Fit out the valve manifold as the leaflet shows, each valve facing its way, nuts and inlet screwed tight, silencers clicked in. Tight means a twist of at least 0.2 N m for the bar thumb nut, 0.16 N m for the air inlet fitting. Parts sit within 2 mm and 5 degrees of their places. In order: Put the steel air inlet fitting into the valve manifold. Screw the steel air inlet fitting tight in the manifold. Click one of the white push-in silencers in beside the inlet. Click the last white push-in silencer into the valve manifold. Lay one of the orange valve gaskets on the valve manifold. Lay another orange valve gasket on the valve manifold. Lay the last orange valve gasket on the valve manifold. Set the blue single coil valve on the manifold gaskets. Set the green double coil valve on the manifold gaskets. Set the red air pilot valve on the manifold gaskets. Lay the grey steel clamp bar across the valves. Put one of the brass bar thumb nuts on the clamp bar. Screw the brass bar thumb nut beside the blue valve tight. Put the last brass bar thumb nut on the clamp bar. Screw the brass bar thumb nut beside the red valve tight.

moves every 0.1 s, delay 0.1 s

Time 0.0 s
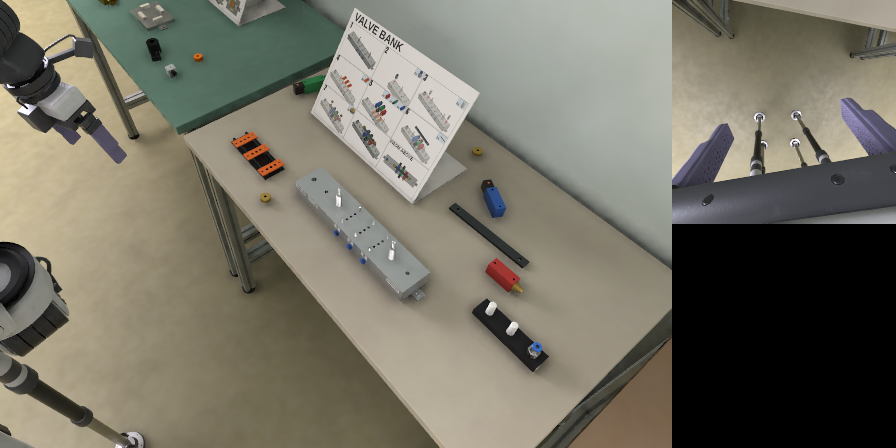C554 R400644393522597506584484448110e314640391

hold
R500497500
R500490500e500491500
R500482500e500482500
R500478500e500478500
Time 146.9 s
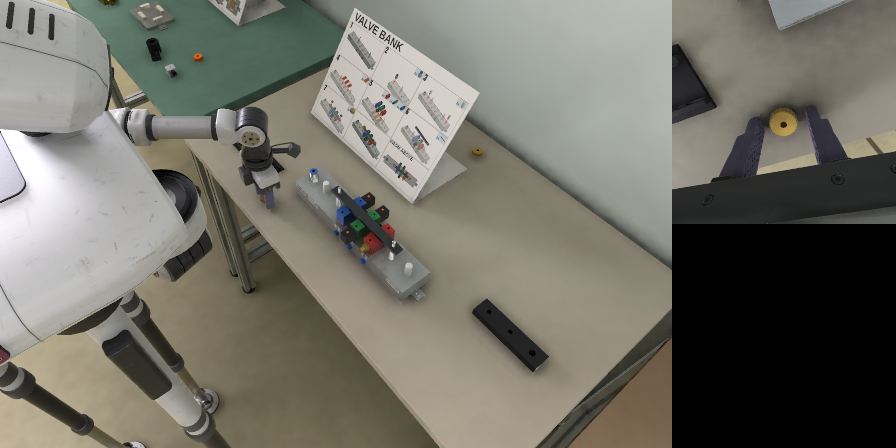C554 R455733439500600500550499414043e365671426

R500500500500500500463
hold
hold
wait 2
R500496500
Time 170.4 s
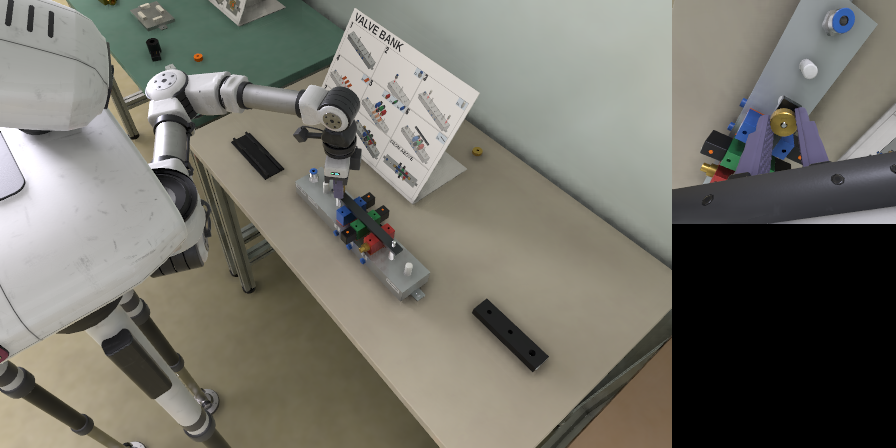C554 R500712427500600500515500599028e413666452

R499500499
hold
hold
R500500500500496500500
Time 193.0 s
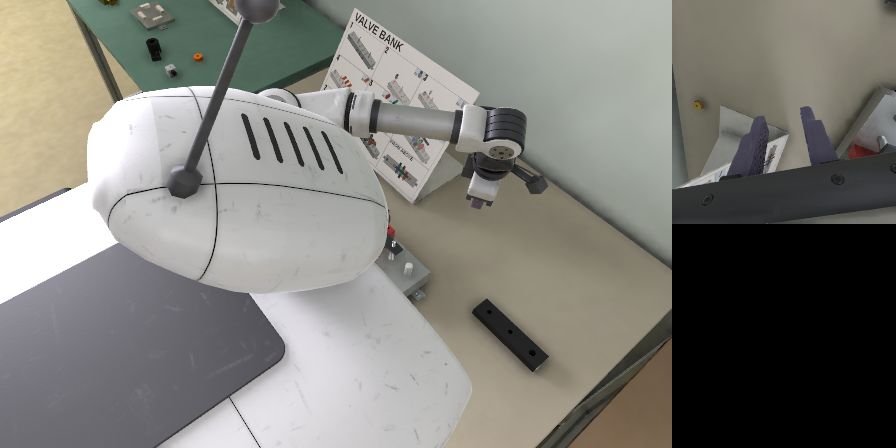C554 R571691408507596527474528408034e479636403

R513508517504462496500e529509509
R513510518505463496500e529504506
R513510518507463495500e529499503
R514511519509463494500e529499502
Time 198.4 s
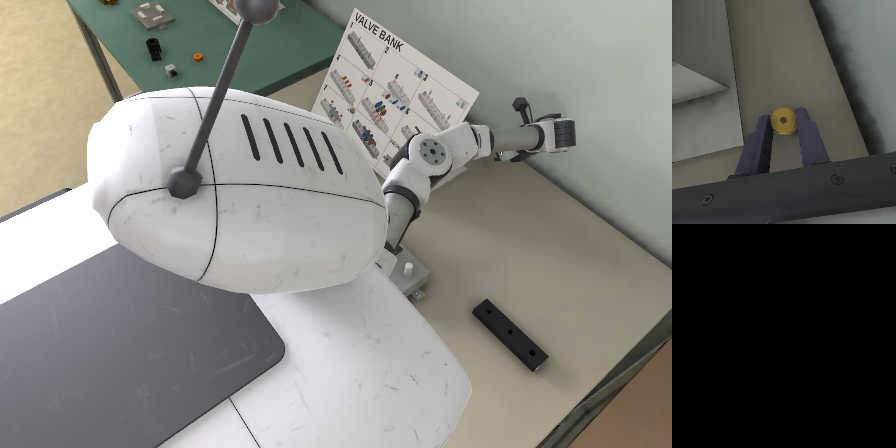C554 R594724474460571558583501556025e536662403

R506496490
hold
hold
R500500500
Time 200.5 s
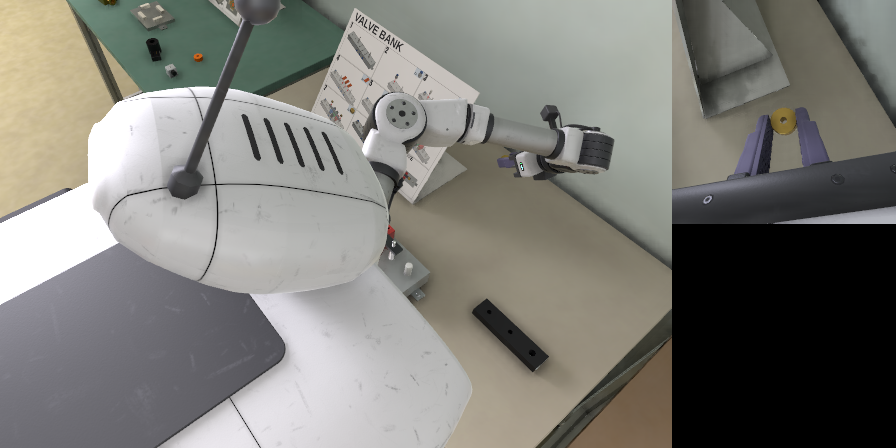C554 R593700441467572561588501547025e523641404

B479489500
B465482500
B455477499
B453475499
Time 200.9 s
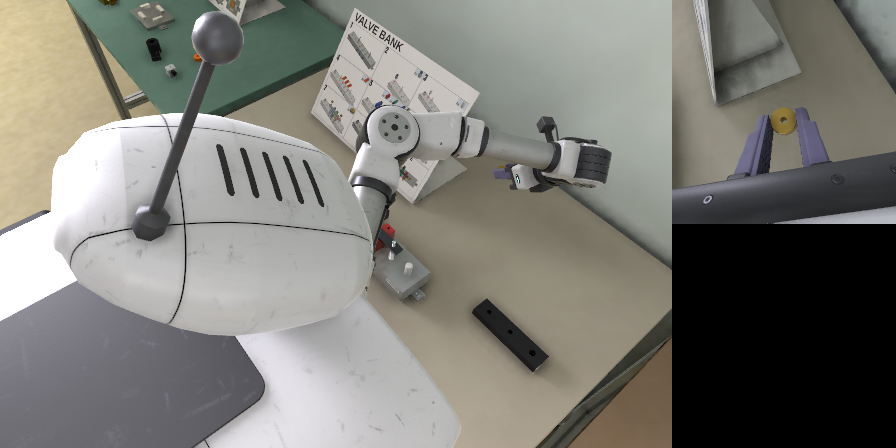C554 R587700427467572561589501546025e517641391

B457477500
B466482500
B480490500
hold
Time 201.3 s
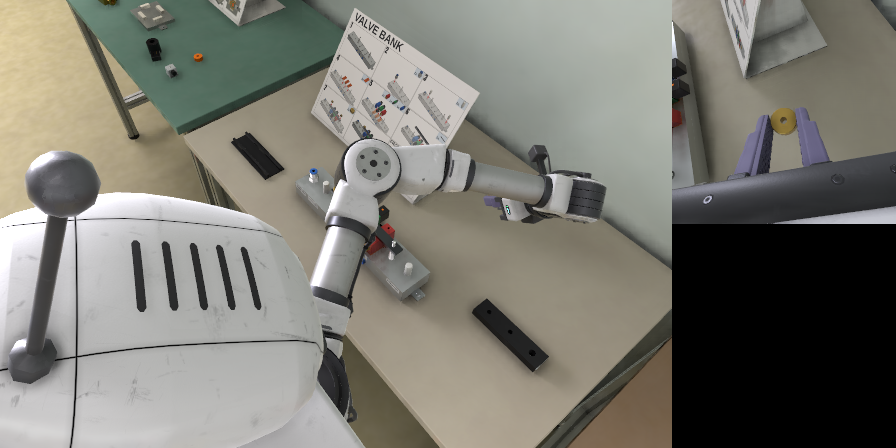C554 R579699411467572562589500546025e510641375

hold
hold
R500499499
hold
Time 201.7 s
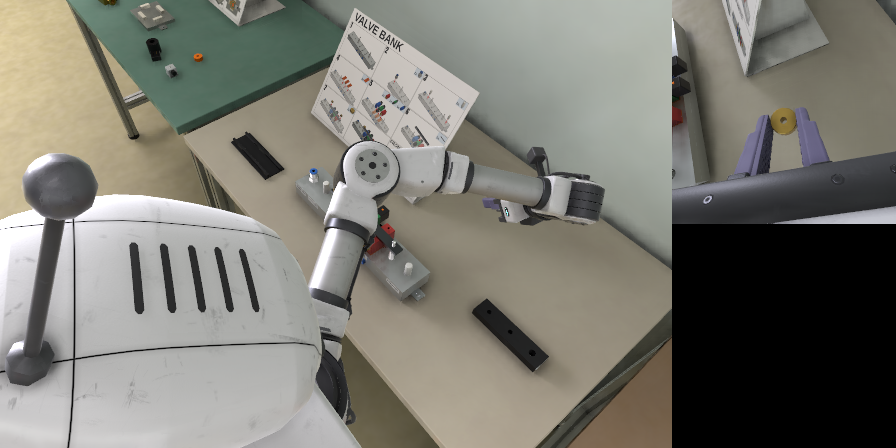C554 R580700412467572561589501546025e510641376

hold
hold
R489499495
R476497490
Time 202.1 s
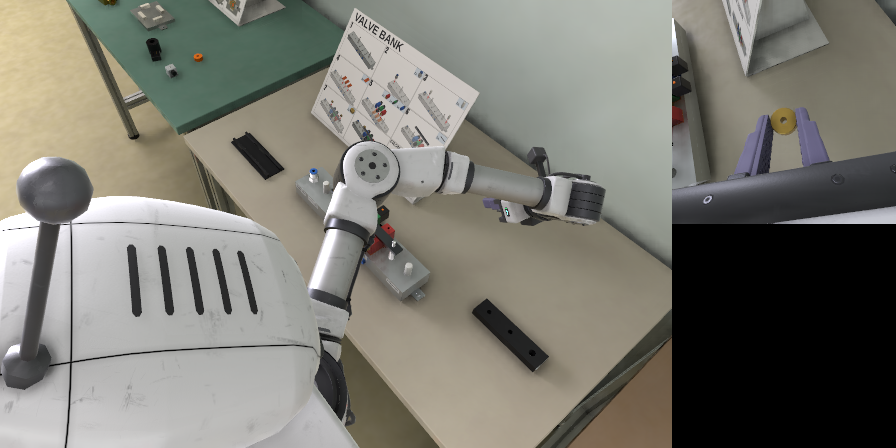C554 R578700411467572561589501546025e508640376

R462496486500499500500
R453496483499498500500
R449496481499497500500
R448497479499497500500
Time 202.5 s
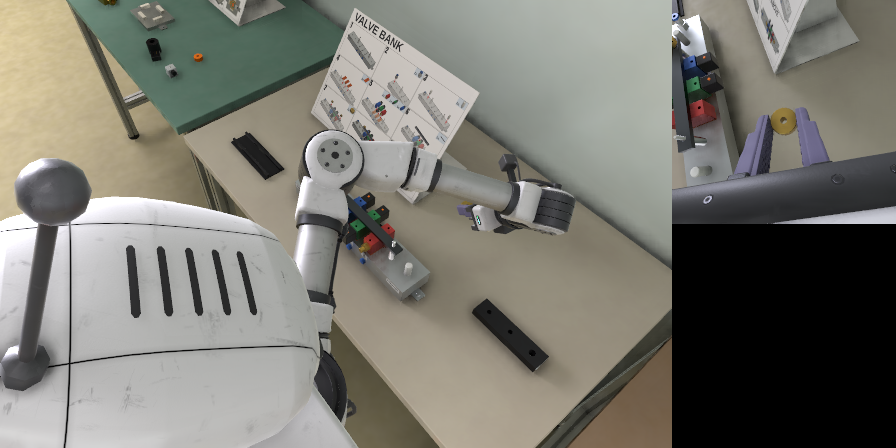C554 R560698404467572561588500548025e491635377

R447499479499497500500
R447501479498497500500
R450505481499497500500
R455509483499497500500
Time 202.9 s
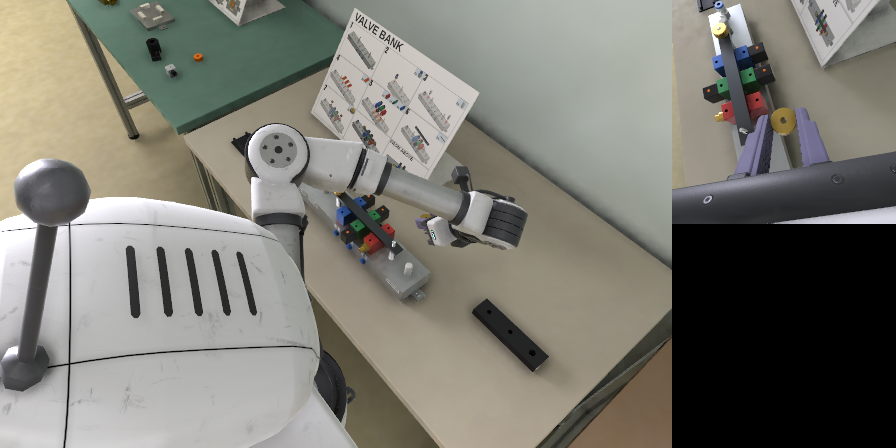C554 R538699396465573559586500551025e472631374

R468514487499497500500
R480516492
R491513497
R498506499
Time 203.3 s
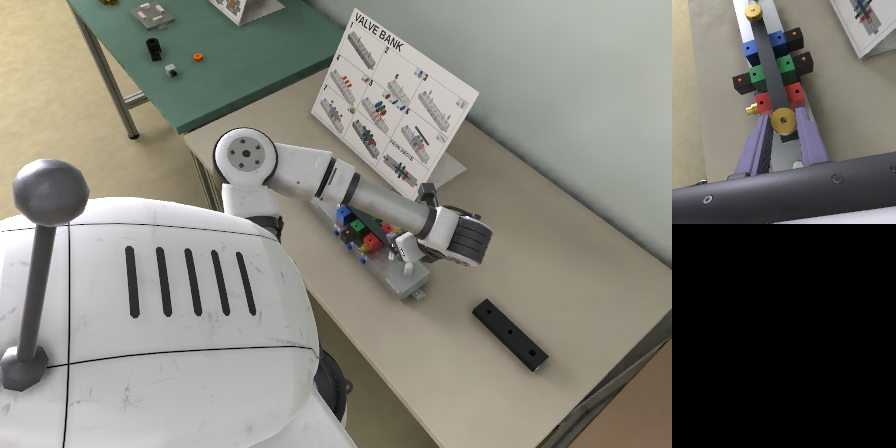C554 R528704392464574557585500553025e465633373

R500502500
hold
hold
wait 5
R500502501
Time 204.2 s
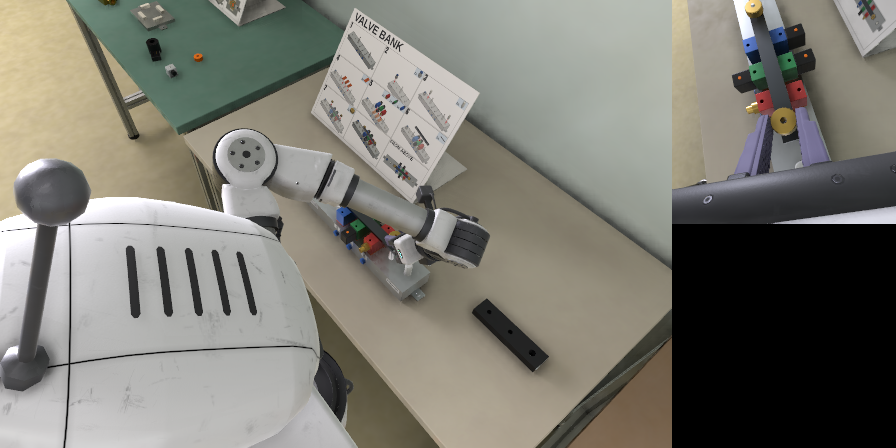C554 R528705392464574557585500553025e465633373

R500503501
R500504501
R500504500
R500504500
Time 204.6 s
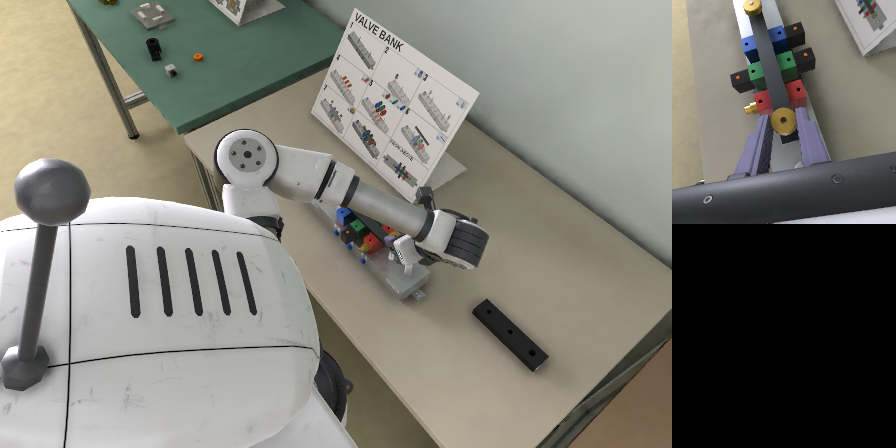C554 R528707392464574557585500553025e465634374

R500504500
R500504500
R500504500
R500503500
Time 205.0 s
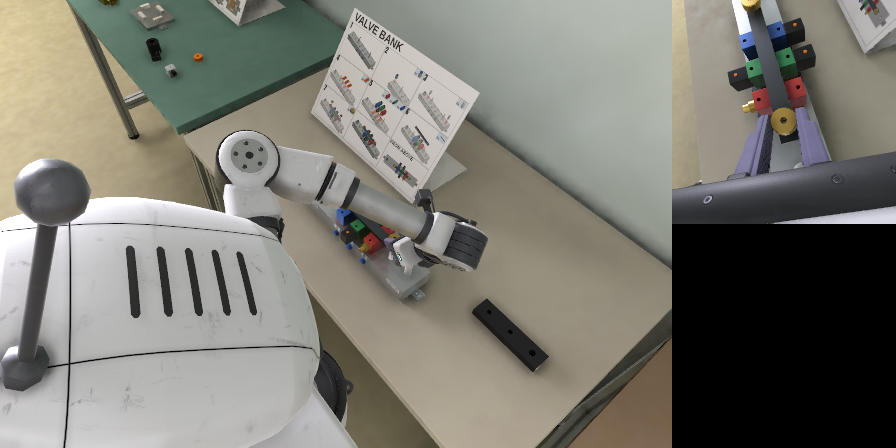C554 R528708392464574557585500553025e465635374

hold
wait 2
R500501500
R500502500
R500503500
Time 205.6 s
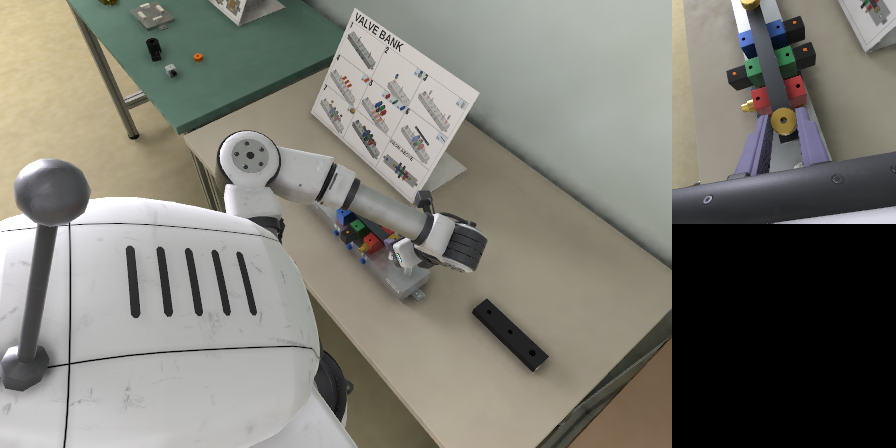C554 R528709392464574557585500553025e466635374

R500503500
hold
R501501501
hold
hold
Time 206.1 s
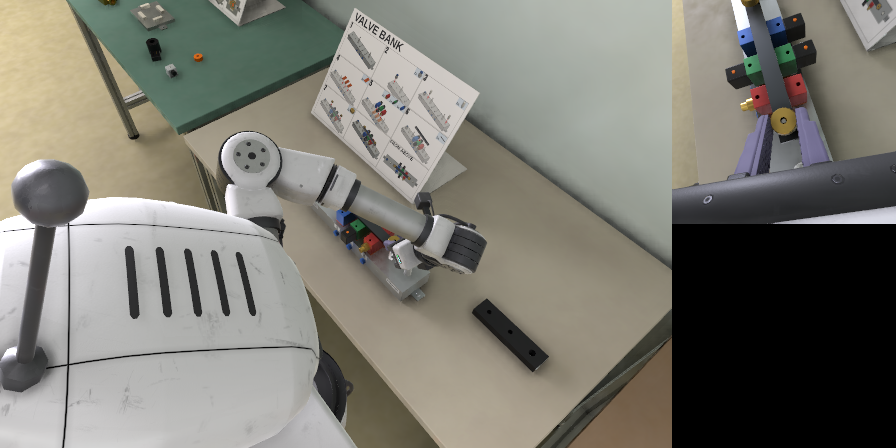C554 R528710392464574557585501553025e466635374

R500501501499500500515
R500501501499500500509
R500501501500500500500
hold
hold
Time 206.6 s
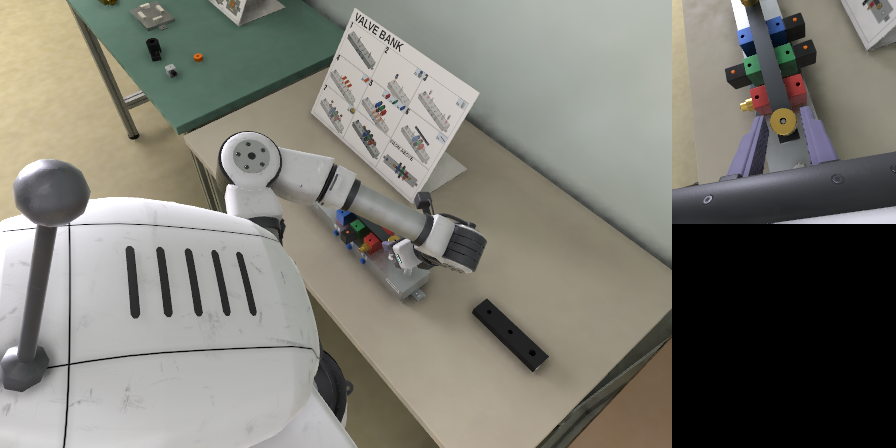C554 R528710392464574557585501553034e466636374

hold
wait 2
R500500499489484491500
R500500499479469482500
R500501499477463475500
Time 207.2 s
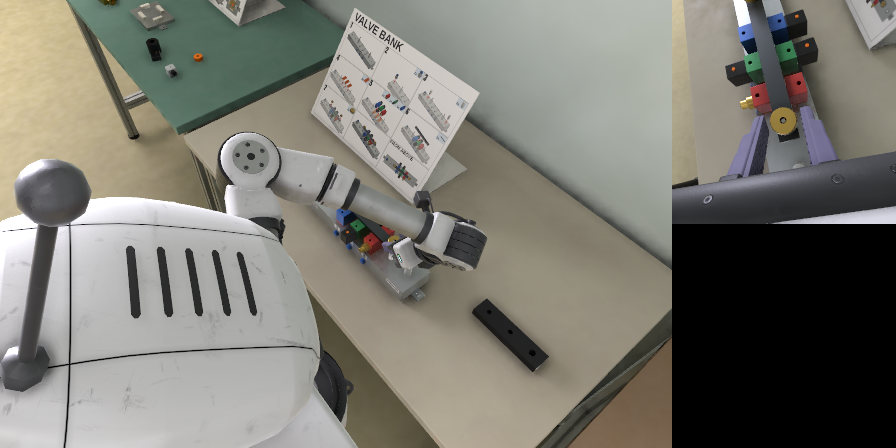C554 R528710392463582543576500565034e461640375

R500502499481463472500
R500503499485463470500e456537491
R501503500488465471466
R500502501493478482500
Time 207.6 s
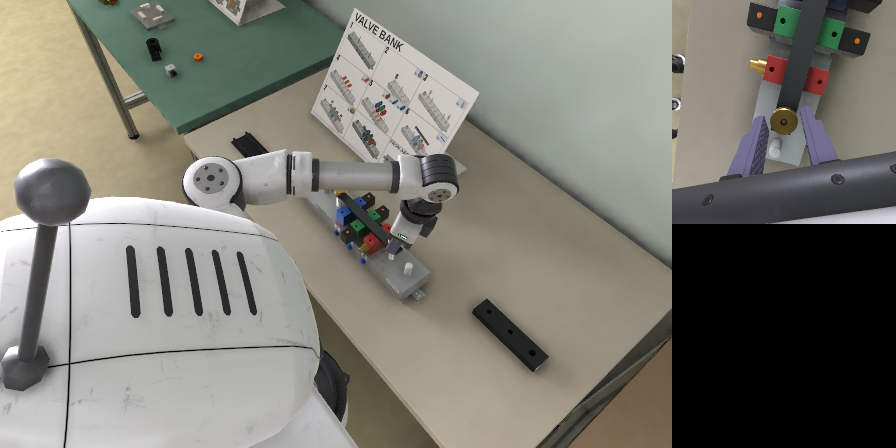C554 R529711391489599504530499595034e444654371

R500501501498492493500
hold
hold
hold
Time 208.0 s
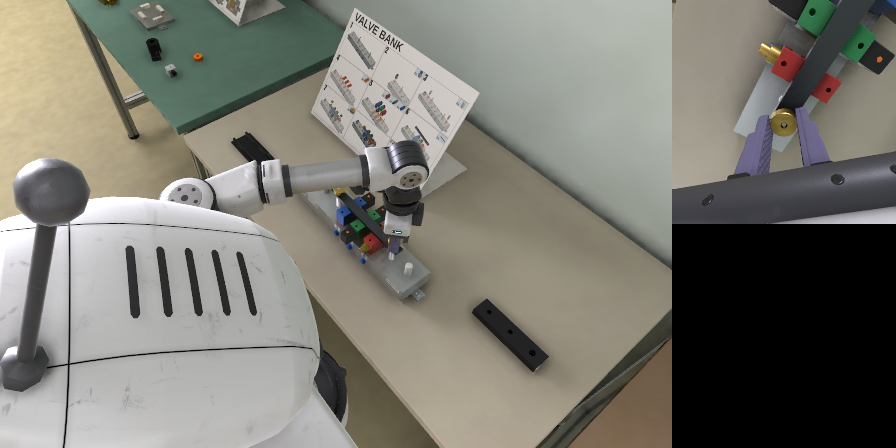C554 R529711391500600499517500599024e441657370

hold
hold
R500501500500523500500
R500501500500545500500
R500501500500555500500
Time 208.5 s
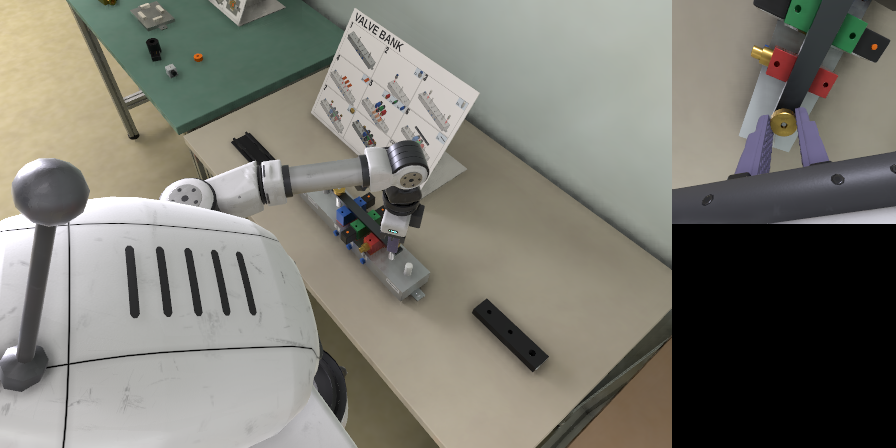C554 R529711391500600499547501588024e441658370

R500501500500556500500
R500501500500555500500
R500501500500555500500e500509501
R500501500500556500500
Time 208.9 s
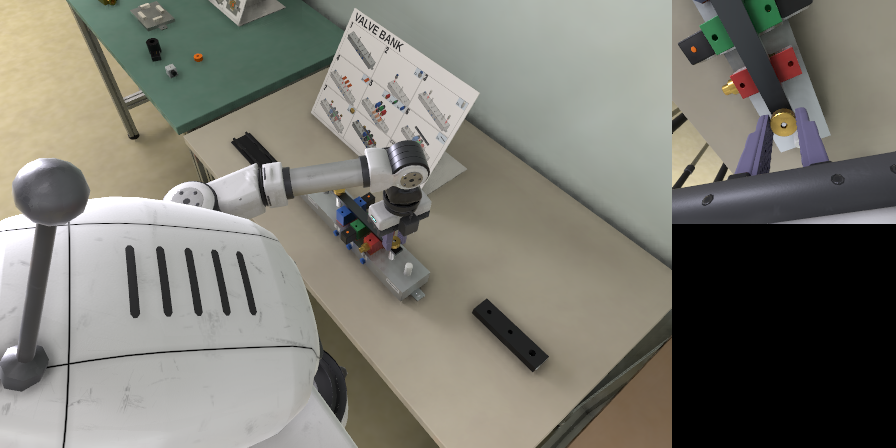C554 R529711391500600499597500526024e441661371

R500501500500556500500
R500501500500555500500
R500501500500555500500
R500501500500556499500
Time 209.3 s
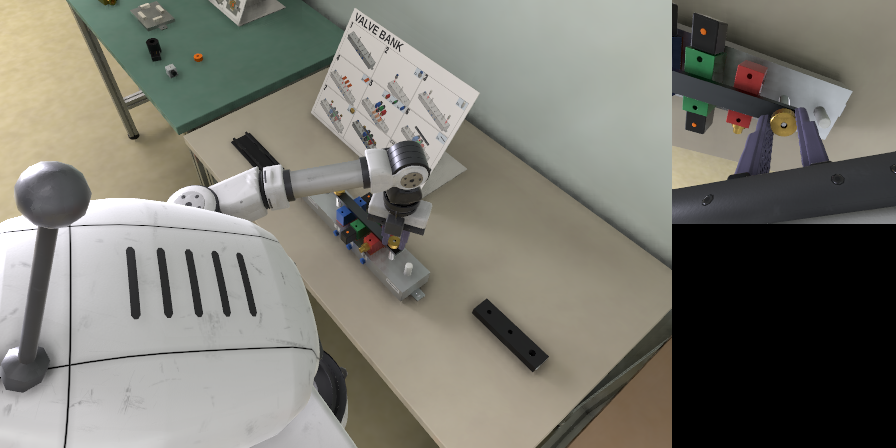C554 R529711391499600500585500447024e441663371

R500501500500556499500e499509500
R500501500500555500500
R500501500500555500500
R500501500500556500500e499492499
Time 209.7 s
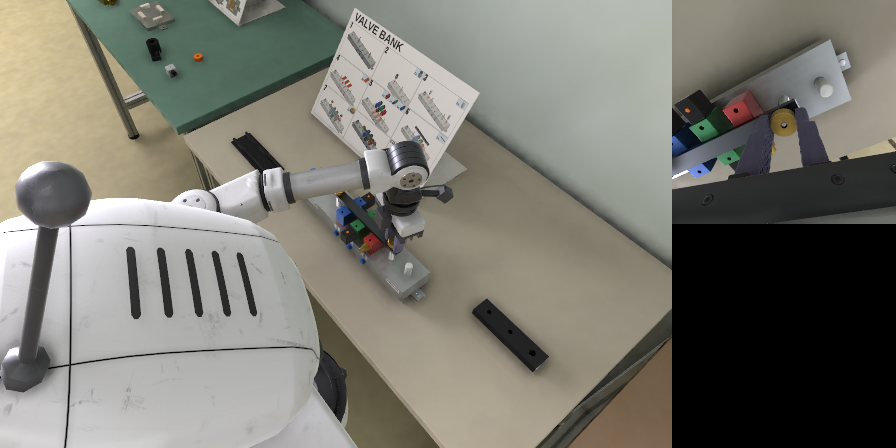C554 R529711392500600500520500402024e441666371

R500501500500556500500
R500501500500555500500
R500501500500555500500
R500501500500556500500
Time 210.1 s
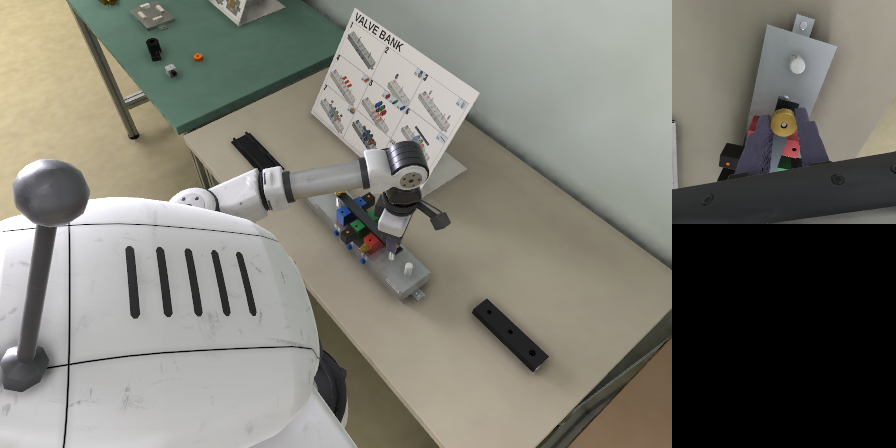C554 R529711392500600500442500418024e441664371

R500501500500556500500
R500501500500555500500
R500501500500555500500
R500501500500556500500e500500500
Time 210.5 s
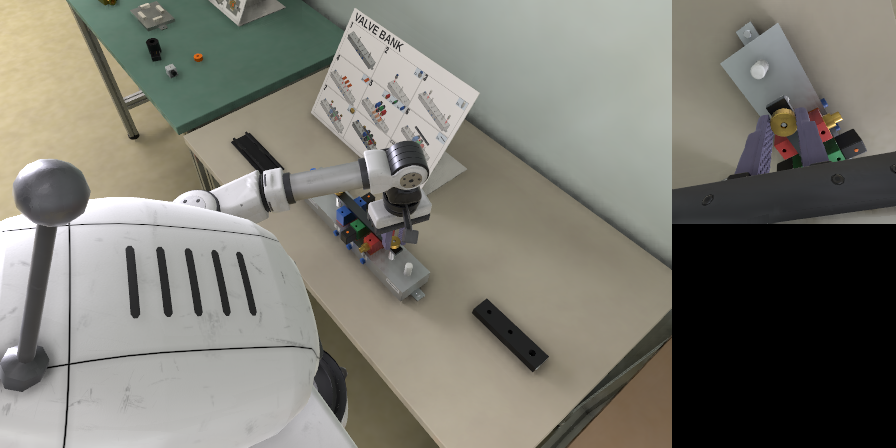C554 R529711392500600500401500486024e441666371

R500501500500556500500e500487499
R500501500500555500500
R500501500500555500500
R500501500500556500500
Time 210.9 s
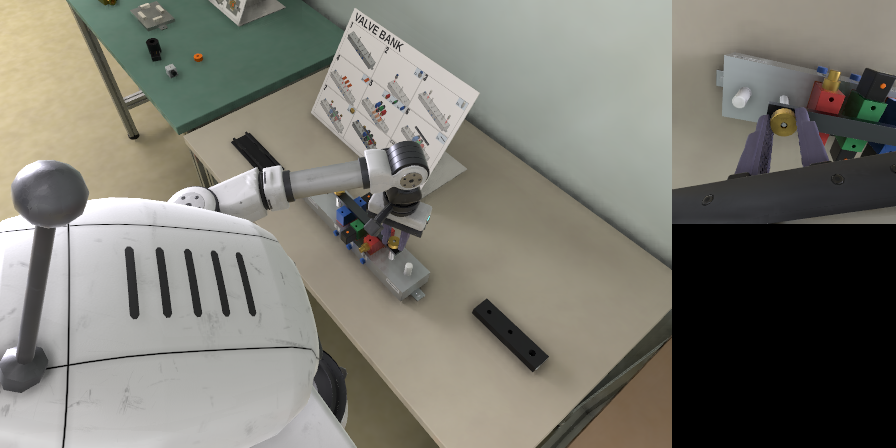C554 R529711392500600500422500563024e441664371

R500501500500552500500
R500501500500533500500
hold
R500501500500502500500
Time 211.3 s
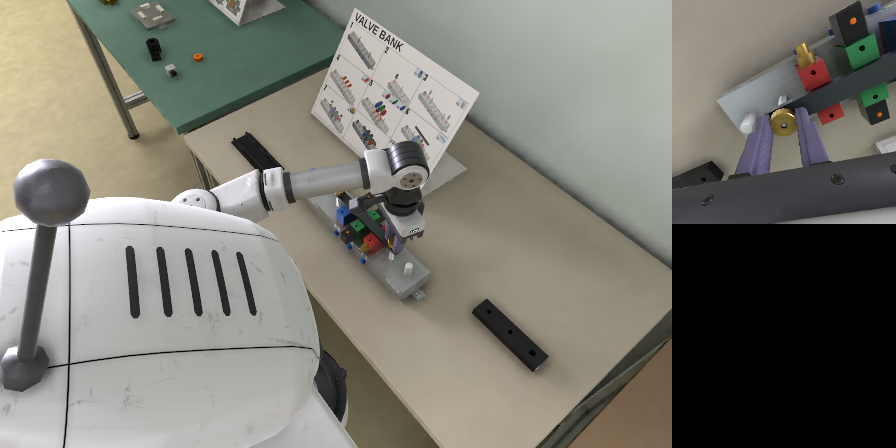C554 R529711392500600500462500593024e441665371

hold
R500501500500500500515
R500501500500499500508
hold
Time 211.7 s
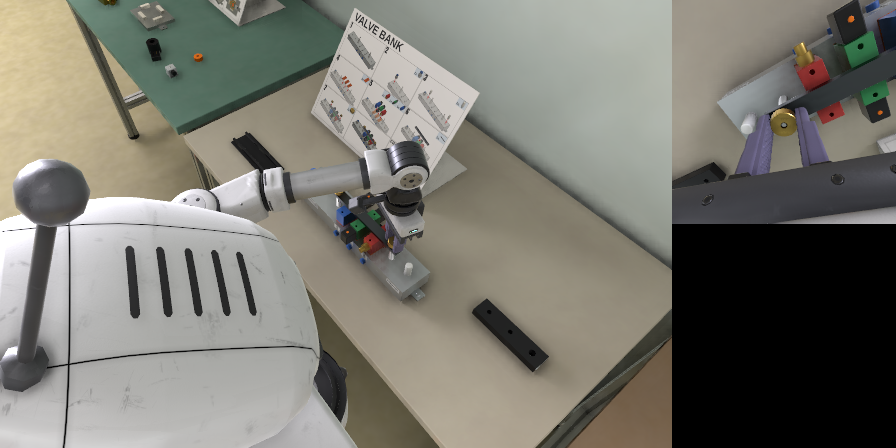C554 R529711391500600500462500593028e441665371

hold
hold
hold
R500500500500497500500
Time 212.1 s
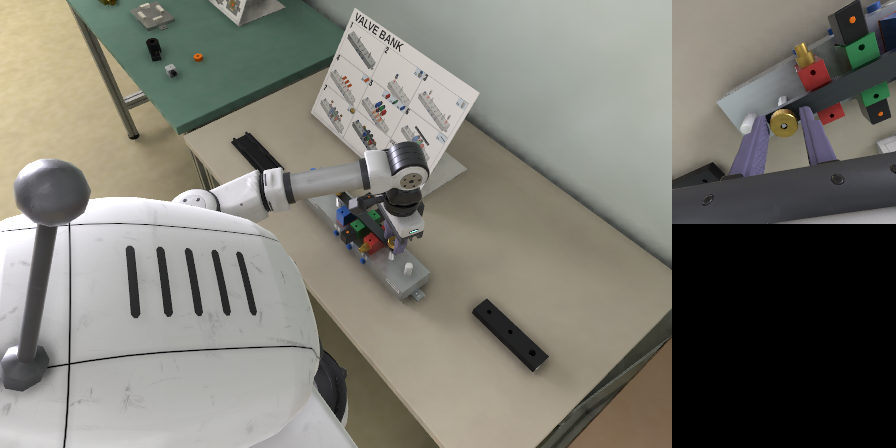C554 R529712391500600500462500592032e441665371

R500500500500478500500
R500500500500457500500
R500500500500447500500
R500500500500446500500
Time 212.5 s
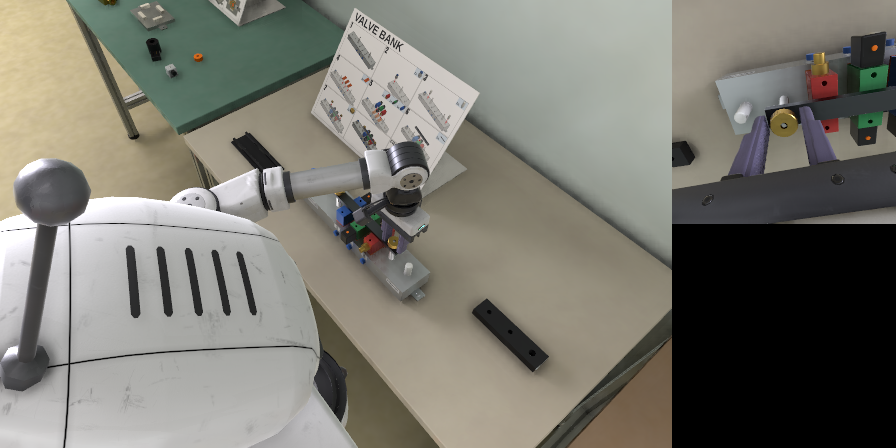C554 R529712392500600500421500562032e441663371

R500500500500446500500
R500500500500445500500
R500500500500445500500
R500499500500445500500
